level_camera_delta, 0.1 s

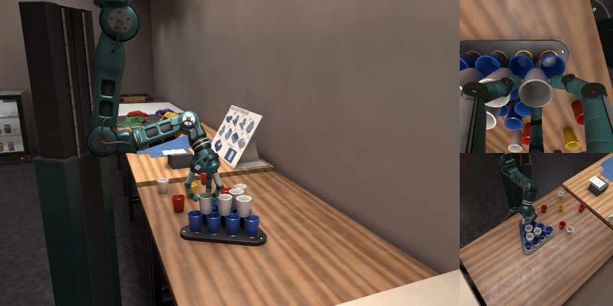R -75 441 1054, 0 100 0, -78 0 63, 49, tips 0 -34 152, 28 16 152, -28 16 152. Base. Camera 1352, 0 27 96, 100 -1 0

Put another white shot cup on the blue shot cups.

R500500500500500500504t500499500i502501500m498501500 B500500500
